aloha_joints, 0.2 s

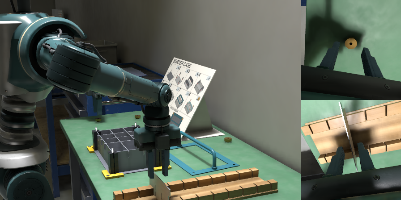R joints 82 104 -107 132 -106 70 -50, 245 -407 91, 0 0 -100, 99 -16 0, 28. L joints 87 74 -114 97 -94 64 20, 408 430 49, 0 0 -100, -7 -100 0, 46. Torso joints 479. Base. Camera -262 -1315 529, 46 86 -23, 88 -48 -3
[1.521, 1.285, -1.985, 1.687, -1.647, 1.113, 0.349, 0.41, 1.429, 1.814, -1.874, 2.304, -1.849, 1.221, -0.874, 0.26, 0.479, 0.000, 0.000, 0.000]

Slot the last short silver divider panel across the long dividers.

[1.521, 1.286, -1.985, 1.688, -1.647, 1.113, 0.349, 0.41, 1.387, 1.775, -1.923, 2.272, -1.903, 1.142, -0.847, 0.14, 0.479, 0.000, 0.000, 0.000]
